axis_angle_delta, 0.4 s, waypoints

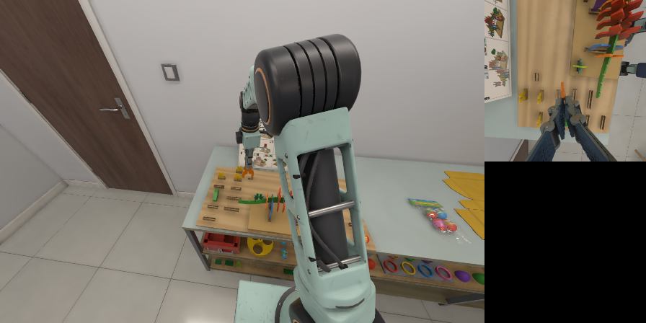R 516 181 242, 1 0 -100, -95 -32 -1, 3. Base. Camera 2 145 735, 73 9 -68, 12 -99 0

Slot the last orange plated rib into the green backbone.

position: -3.9 -9.6 5.3; rotation: -0.01 0.01 1.00 24.7; gripper: 0.0
base: 0.0 0.0 0.0
